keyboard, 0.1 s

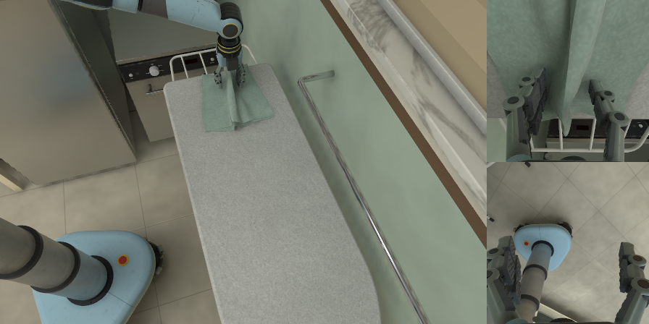R -242 605 -260, 1 100 0, -46 0 -89, 104. L -15 757 699, 1 100 2, -97 1 -26, 50. Camera 1660, 3 88 48, 100 -4 0

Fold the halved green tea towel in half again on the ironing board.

L> d2 f1 s10
